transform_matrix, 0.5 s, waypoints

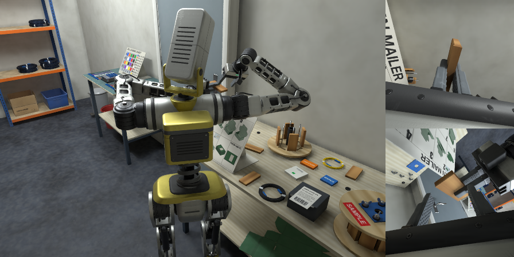R 345 -242 1201, 61 31 -73, -17 95 25, 64. L 406 -205 1169, 50 -87 0, -18 -11 98, 11. Base. Camera -932 86 1620, 88 -11 -46, -13 -99 -2
right matrix: -0.777 -0.173 0.605 0.345 0.027 0.952 0.306 -0.242 -0.629 0.254 -0.735 1.201; gripper: 0.064
left matrix: 0.847 -0.177 0.501 0.406 0.489 -0.107 -0.865 -0.205 0.207 0.978 -0.004 1.169; gripper: 0.011
base: 0.000 0.000 0.000

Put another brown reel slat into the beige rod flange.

right matrix: -0.787 0.245 0.567 0.350 0.463 0.841 0.280 -0.238 -0.408 0.482 -0.775 1.224
left matrix: 0.837 0.217 0.502 0.406 0.486 0.128 -0.865 -0.205 -0.252 0.968 0.001 1.170; gripper: 0.000
